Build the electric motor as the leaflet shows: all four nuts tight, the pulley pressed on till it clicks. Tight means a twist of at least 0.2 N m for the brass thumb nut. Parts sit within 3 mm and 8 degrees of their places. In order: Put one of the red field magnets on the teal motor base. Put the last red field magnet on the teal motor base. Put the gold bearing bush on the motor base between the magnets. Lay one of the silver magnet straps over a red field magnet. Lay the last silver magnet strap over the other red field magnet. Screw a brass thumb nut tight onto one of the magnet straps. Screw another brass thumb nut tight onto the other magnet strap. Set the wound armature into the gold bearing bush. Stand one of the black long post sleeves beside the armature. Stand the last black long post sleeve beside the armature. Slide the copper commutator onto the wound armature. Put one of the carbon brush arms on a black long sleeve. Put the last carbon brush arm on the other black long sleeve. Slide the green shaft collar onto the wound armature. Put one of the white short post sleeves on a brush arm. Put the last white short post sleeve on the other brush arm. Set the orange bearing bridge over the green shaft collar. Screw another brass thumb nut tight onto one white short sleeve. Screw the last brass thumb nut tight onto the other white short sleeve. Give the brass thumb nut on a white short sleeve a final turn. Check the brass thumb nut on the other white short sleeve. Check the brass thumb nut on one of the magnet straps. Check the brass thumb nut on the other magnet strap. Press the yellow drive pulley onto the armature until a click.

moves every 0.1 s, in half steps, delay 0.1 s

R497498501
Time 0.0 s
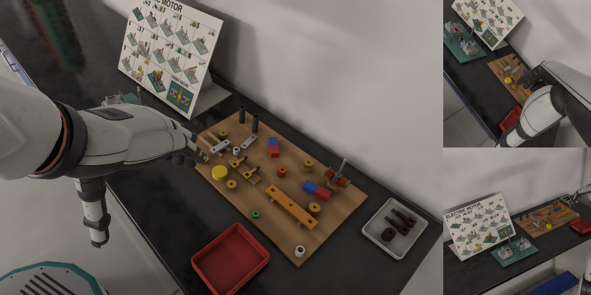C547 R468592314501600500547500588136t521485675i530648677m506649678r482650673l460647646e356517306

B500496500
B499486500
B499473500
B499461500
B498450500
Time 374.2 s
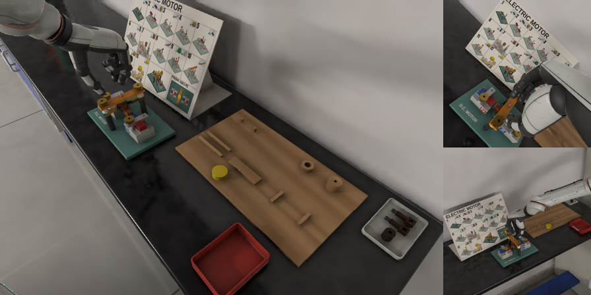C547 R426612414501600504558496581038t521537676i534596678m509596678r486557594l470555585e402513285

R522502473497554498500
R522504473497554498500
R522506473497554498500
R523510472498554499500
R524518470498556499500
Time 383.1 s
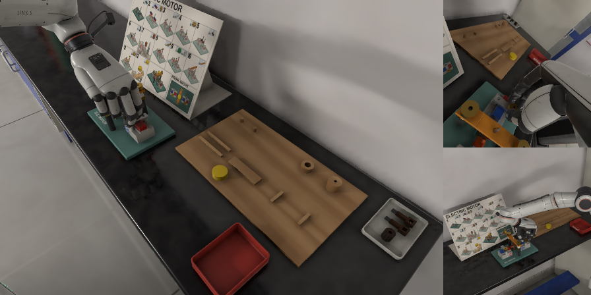C547 R436630401502600497575497434011t525546676i534580678m507577677r486561579l469559572e402535323

R504496498500502500500t500499500i500502500m500502500
Rt499499500i500502500m500502500
R504496498t499498500i500503500m500503500
R502482497t498492500i499512500m500514500r500499502l500499502
R501464498t496489500i499513500m501519500r500497509l501497508
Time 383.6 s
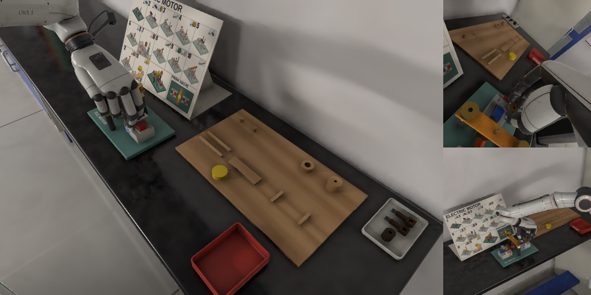C547 R437630401502600497574497433019t525542676i535583678m506581678r486561579l469559572e403536323

R499444497t496492500m502514500r500498507l501498506
R499432497t498499500m502504500l502497506
R500434496t499504500r500498505l501498504
R501450498
R501474498500500500500r500498504l500500503
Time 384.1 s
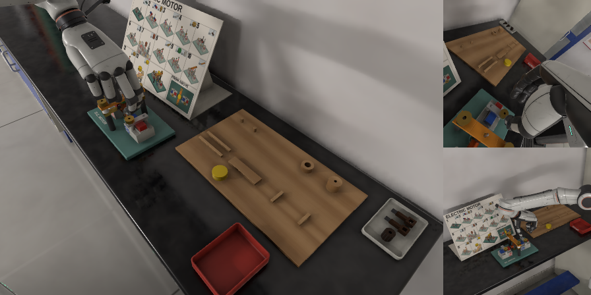C547 R437615401502600497574497433040t522535676i534596678m509596677r486558588l470555581e403532320

Rr500500503
R500500496l500501502
Rr500501502
hold
hold
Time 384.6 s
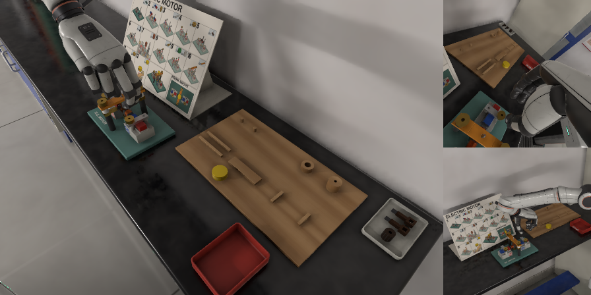C547 R437612401502600497574497433038t521537676i534596678m509596677r486557594l470555584e403532319

Rt500499501i500502501m500499500
Rt499488503i498515503m499489494
Rt500469503i496530503m498470468
Rt501460500i492539499m499468445
Rt501461496i491534495m499481441
Rt500475496i492524495m501494466
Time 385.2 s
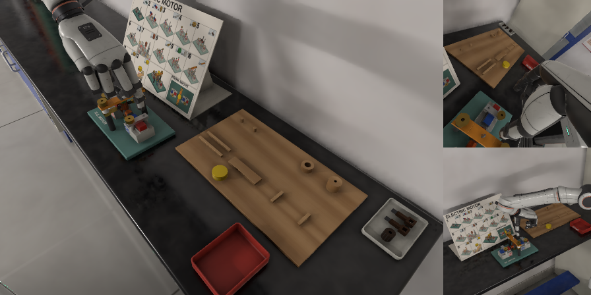C547 R437612401502600497574497433074t522503679i529631681m506563633r486557594l470555584e403532319

Ri495512497m502498487
Rm501500494
hold
hold
R517500487t500510501i500496501
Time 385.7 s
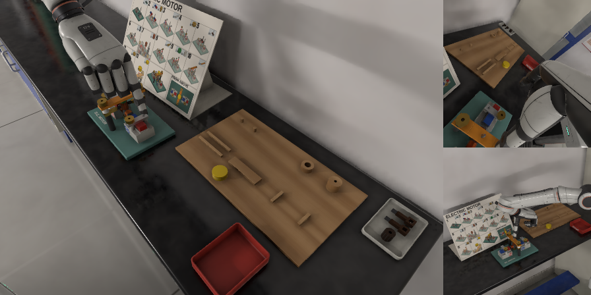C547 R437612401502600497574497433099t521484675i522648677m509562606r486557594l470555584e403532319

R538500477500498500500t500516501i500490501
R562502461500496500500t500515501i500487501
R582504450500496500500t500512500i500489500
R597506441500494500500t500513500i500490499
R603506438501494498500t500514500i500489500
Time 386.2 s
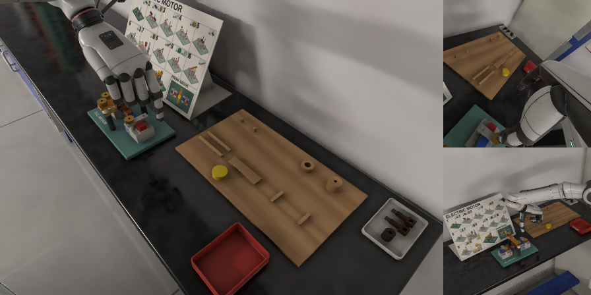C547 R452614393501600497576497435072t521503677i522632678m509562606r486557594l470555585e407528313

R605506436501494498500t500513500i500489500
R606508437499492497500t500511500i500487500
R603512438499492497500t500510500i500488500
R601518438499494497500t500509500i500488500
R592524445499494497500t500502500i500494500
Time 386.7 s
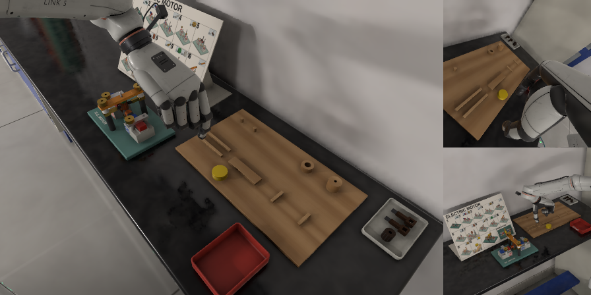C547 R480617377501600498581498441044t521522677i522613678m509562606r486557594l470555585e414521302

R578534452t500506499i500491499m500500498r500500499l500500499
R556542464499498497500t500499500i500498500m500500499r499500500l501500500
R538550477500498496500t500503500i500497500
R520548487t500507499i500492499r500500499l501500500
R506538494t501522496i502479496m500500496r500501496l500500497
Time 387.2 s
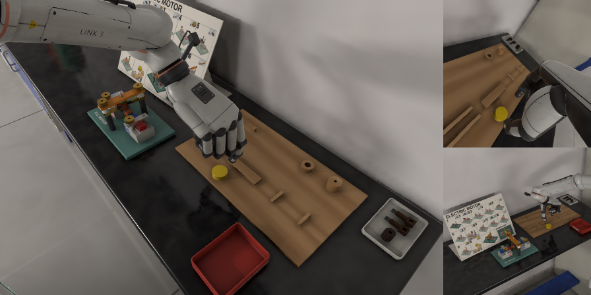C547 R497629367502600498583497444036t522526676i522605678m509562605r486557594l470555584e421521300

R501522498t500501500i500499500m500500501r500500501l500500501
Ri499507501r500500502l500500501
hold
hold
R498512499t500500501
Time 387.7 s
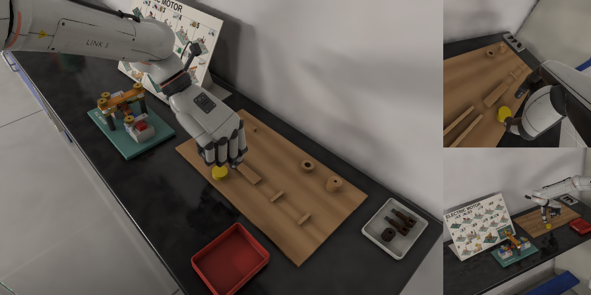C547 R498633367503600498582496444032t522530676i522603678m509562606r486557594l470555585e422523301

R497528498t500505500i500497500m500500499r500500499l500500499
R497542498t500501500i500499500m500501500r500500499l501500500
R499548497t500504499i500498500m500500499
R499542497t500498500i499500500m500500501r500500501
R499528497
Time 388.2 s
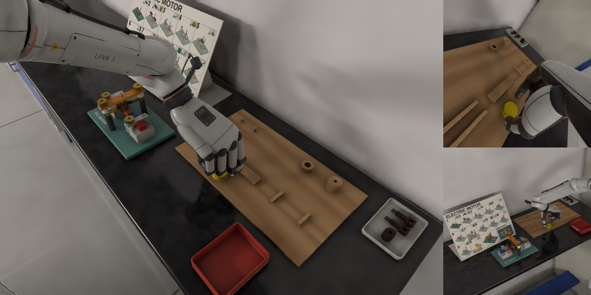C547 R497643367503600497582496444028t522532676i522602678m509562605r486557593l470555584e423525305

R499510497
R499502497
hold
hold
R498498499500498500500t500505500i500496500
hold
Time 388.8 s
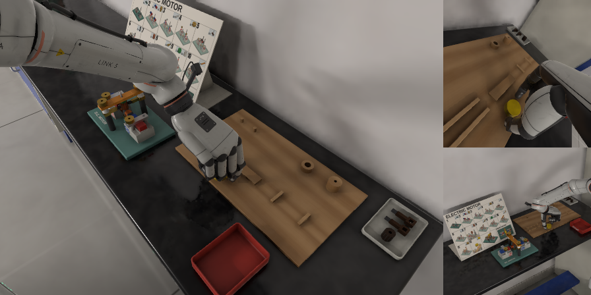C547 R497645367503600498583496444030t522531676i521602678m509562606r486557594l470555585e424526306

R501498498500500500500
R501498498500502500500t500504500i500496500
Ri500496500
Rt500503500i500496500
Rt500504500i500496500
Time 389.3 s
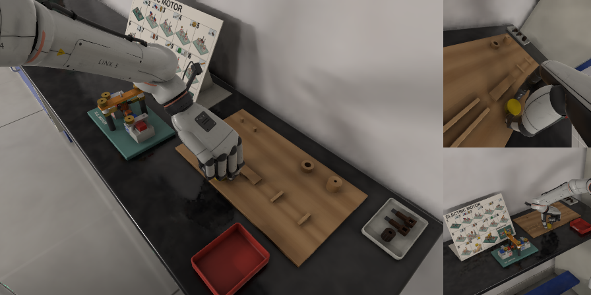C547 R497645367503600498582496444021t522537677i522597678m509562606r486557594l470555585e424526306

Rt500503499r500500499
Rt500512497i501488497m500500496r500501497l500501497
R499496497t501520494i503479494m500499495r500500496l500500496
R498478499500498500500t501523494i503476493r500500496l501500496
R496456500t501523493m500500495r500500496l501501496
R485432509500496500500i503477493m500500495r500500496
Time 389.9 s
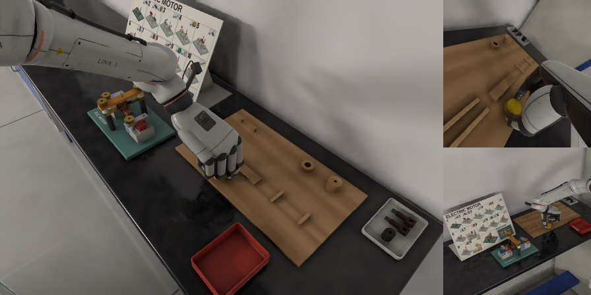C547 R497644367503600497583496444017t522540676i522595678m509561601r486557590l470556581e424526305

R471418520500496500500t502522494r500500496l501501497
R452416534500494500500t503521494m500500496r500501496l500501497
R438428546499492502500m500500496r500501496l500501497
R422436559499490502500
R409444568500490500500m500501496r499501496l500501497
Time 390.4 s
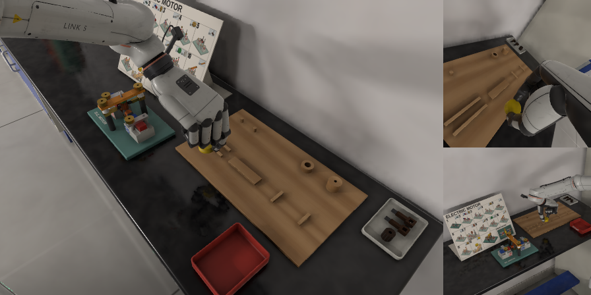C547 R488624374503600498585496448014t522542676i522592677m509561594r486558584l470558576e417521300

R404454569500490500500
R400462572499488502500
R399464573501488503500m500502498r500502499l500501499
R402464573501488503500
R402466573501488503500
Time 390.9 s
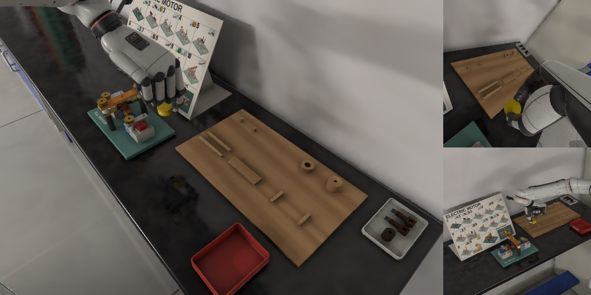C547 R462611394504600497590495457015t522542676i522592677m509563590r486559580l469559573e408523306

R399470573502490501500r499502499
R403480571502490501500
R409492568501492503500
R428518554501494503500
R451538535502496501500
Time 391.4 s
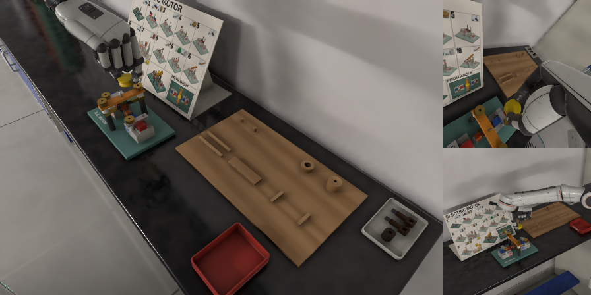C547 R436605413505600497594495465015t522542676i522592677m509564589r485561579l469560572e400531318

R475544517
R491540506503498502500
R501524498
hold
R499498497
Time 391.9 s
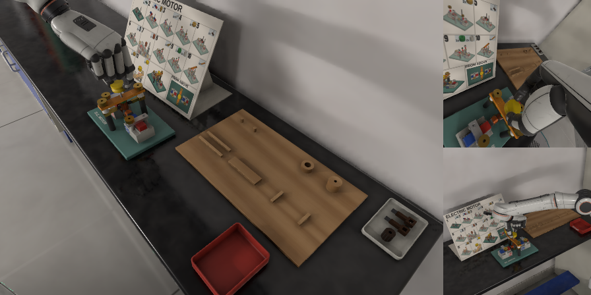C547 R429615419504600498594495467015t522542676i522592677m509564589r485561579l469560572e397536323

hold
hold
hold
R502500497497500501500
R502502497496500500500
R501504498496500500500
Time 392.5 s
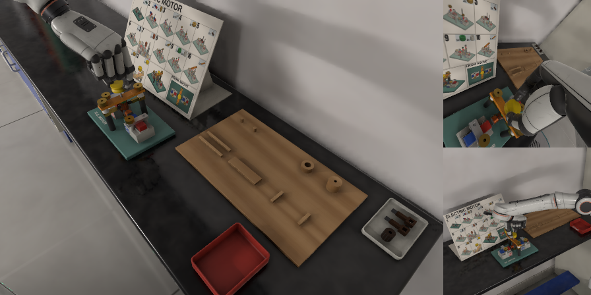C547 R429615418504600498594496467015t522542676i522592677m509564589r485561579l469560572e397536323

R498506499
R499508497
R500508496
R502508497
R502508497
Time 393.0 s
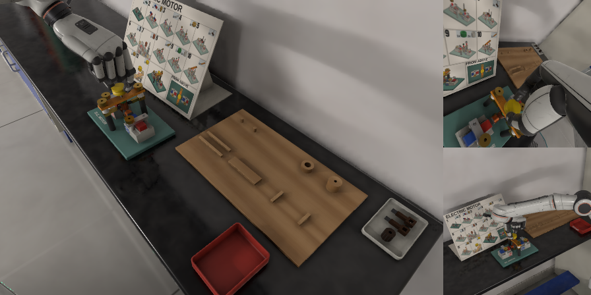C547 R429617418504600495594495467015t522542676i522592677m509564589r485561579l469560572e397538325

R502508497
R499508497
R499508497
R501508498
R502508497
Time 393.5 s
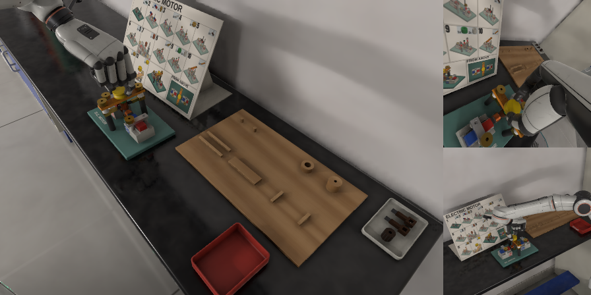C547 R429620419504600496594495467015t522542676i522592677m509564589r485561579l469560572e397538325

R502510497
R501498498
R502498497
R502500497
hold
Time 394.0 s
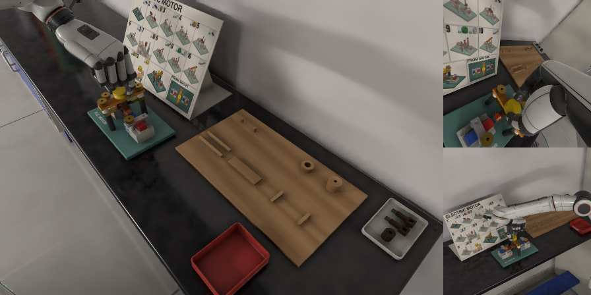C547 R429620419504600496594495467016t522541676i522593677m509564589r485561579l469560572e397538325

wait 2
Rt502521494i503479494
Rt501510498i501490498
Rt500501500i500499500
Rt500499500i500501500
R502500497t500499500i500501500
Rt500499500i500501500
R502494497t500498500i500503500
R502476497t500490500i500510500m500498507r500500504l500500503
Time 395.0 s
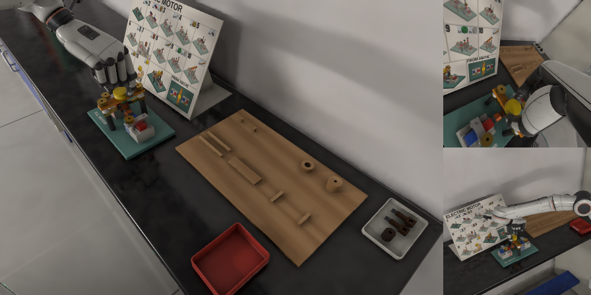C547 R429620419504600496594495467021t521538676i521596678m509564589r485561579l469560572e397538325

R500456496t500483500i500514500m500499508r500499506l501497507
R493440493t500486500i500511500m500499508r500498505l502495506
R482438491t500494500m499500509r500497509l501497507
R467442489m499499508l500500504
R451448483r500498506l500501504
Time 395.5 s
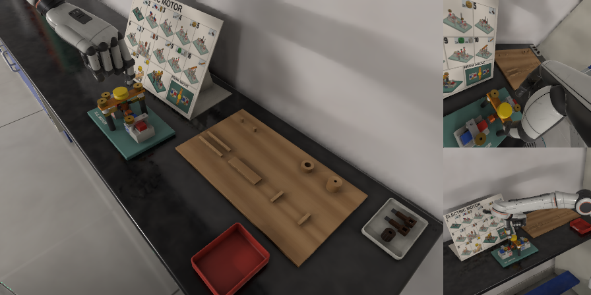C547 R427609418504600496594495468043t521522676i521610678m509562599r486559587l470556580e396536323

R436454478m500500503r500500503l501500502
R430456477r500500502
R440468479r500500501l501499501
R456480484
R479490492
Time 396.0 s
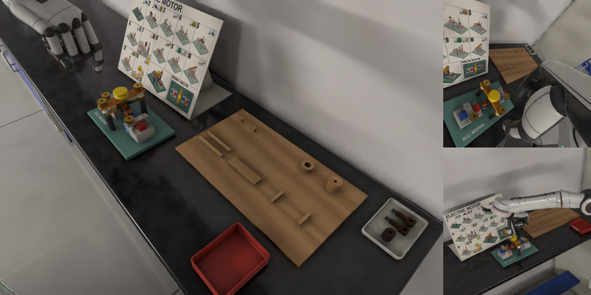C547 R411597413505600496594494468042t521523676i521610678m509562605r486557593l470556584e391532319

R493496496
hold
hold
hold
hold
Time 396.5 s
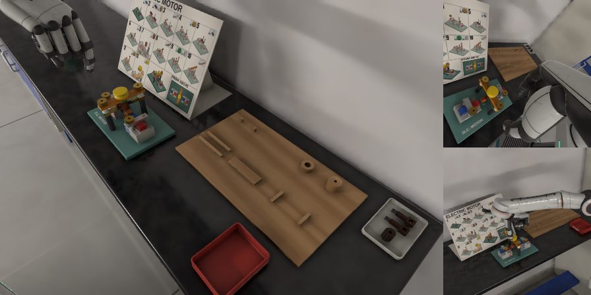C547 R408596412504600496594495468042t521523676i521610678m509562605r486557594l470555584e390532319

hold
hold
hold
hold
hold
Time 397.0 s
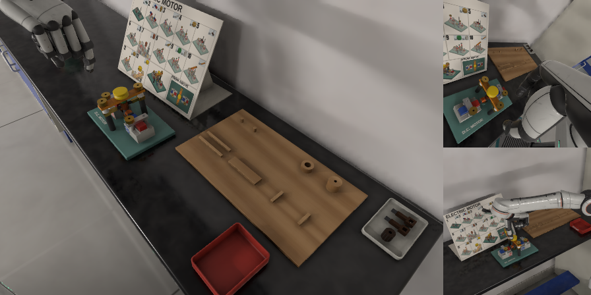C547 R408596412504600495594495468042t521523676i521610678m509562605r486557594l470555584e390532319

hold
hold
hold
hold
hold
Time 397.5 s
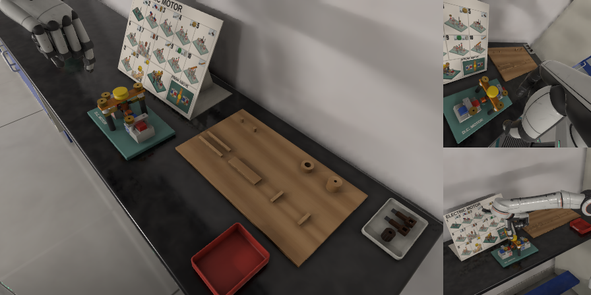C547 R408596412504600495594495468042t521523676i521610678m509562605r486557594l470555584e390532319

done
